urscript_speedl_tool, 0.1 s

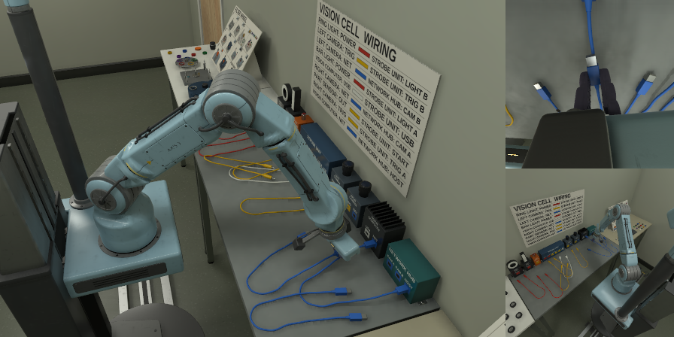R 209 814 725, 27 95 14, 46 0 -89, 14. Base. Camera 863, -1 61 80, 100 1 0

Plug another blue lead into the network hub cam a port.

speedl(in_tool([0.068, 0.121, 0.033, -0.10, 0.00, 0.33]), a=5)
rq_move(255)
set_base([0.000, 0.000, 0.00])
